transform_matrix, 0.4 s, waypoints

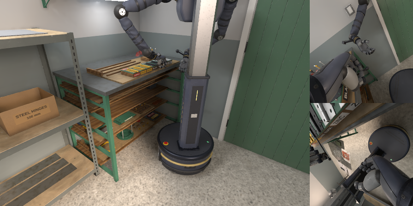R 178 46 896, -97 21 8, -1 32 -95, 45, tips 15 17 124, 21 77 125, 4 77 125, -12 78 122, -27 80 109. L 117 212 907, 17 -33 -93, -64 68 -35, 0, tips 18 -37 106, 19 -51 108, 7 -45 63, -10 -42 56, -22 -41 51. Base. Camera -1298 386 1314, 88 -6 -46, -7 -100 1
right matrix: 0.222 -0.006 -0.975 0.178 0.923 0.322 0.209 0.046 0.313 -0.947 0.077 0.896; gripper: 0.045; thumb: 0.015 0.017 0.124; index: 0.021 0.077 0.125; middle: 0.004 0.077 0.125; ring: -0.012 0.078 0.122; little: -0.027 0.080 0.109
left matrix: -0.749 -0.641 0.166 0.117 -0.656 0.681 -0.327 0.212 0.096 -0.354 -0.930 0.907; gripper: 0.000; thumb: 0.018 -0.037 0.106; index: 0.019 -0.051 0.108; middle: 0.007 -0.045 0.063; ring: -0.010 -0.042 0.056; little: -0.022 -0.041 0.051
base: 0.000 0.000 0.000

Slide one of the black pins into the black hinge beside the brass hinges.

right matrix: 0.222 -0.006 -0.975 0.179 0.923 0.322 0.209 0.045 0.313 -0.947 0.078 0.896; thumb: 0.015 0.016 0.124; index: 0.021 0.078 0.126; middle: 0.004 0.076 0.125; ring: -0.012 0.077 0.122
left matrix: -0.755 -0.633 0.169 0.119 -0.650 0.689 -0.322 0.216 0.087 -0.353 -0.931 0.906; gripper: 0.001; thumb: 0.018 -0.046 0.101; index: 0.021 -0.043 0.103; ring: -0.010 -0.041 0.056; little: -0.021 -0.040 0.052
